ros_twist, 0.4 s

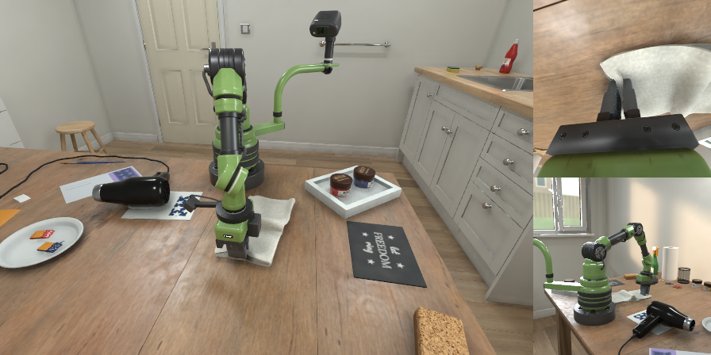R 298 -178 19, -5 6 -100, -68 73 8, 8. Camera 669 -383 424, -70 53 -48, 60 80 0

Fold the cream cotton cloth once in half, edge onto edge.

twist: {linear: {x: 0.031, y: -0.075, z: 0.033}, angular: {x: -0.14, y: -0.12, z: -0.20}}
gripper: {position: 0.005}
